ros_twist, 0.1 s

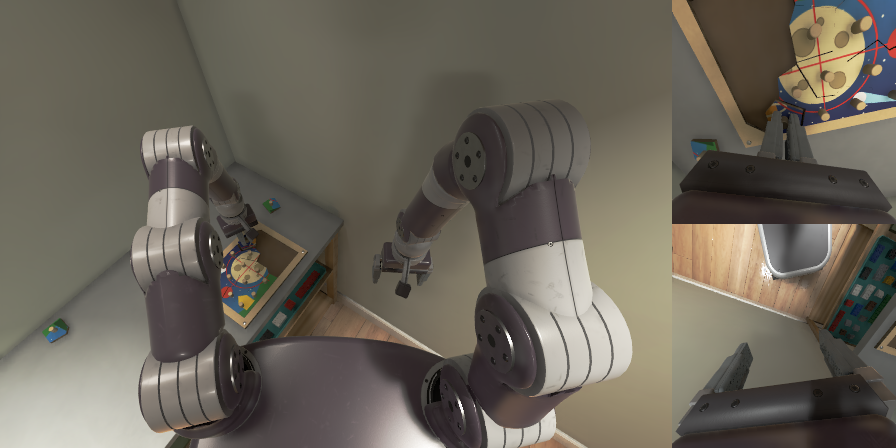R 328 -123 922, 0 0 -100, 0 100 0, 94. L 485 306 799, 0 1 -100, -57 82 0, 11. Base. Camera 14 5 1602, 56 3 -83, 6 -100 0

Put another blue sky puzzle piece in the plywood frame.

right_twist: {linear: {x: 0.000, y: 0.000, z: 0.000}, angular: {x: 0.00, y: 0.00, z: 0.00}}
right_gripper: {position: 0.094}
left_twist: {linear: {x: -0.007, y: -0.002, z: -0.016}, angular: {x: -0.01, y: 0.02, z: 0.00}}
left_gripper: {position: 0.000}
cmd_vel: {linear: {x: 0.000, y: 0.000}, angular: {z: 0.00}}
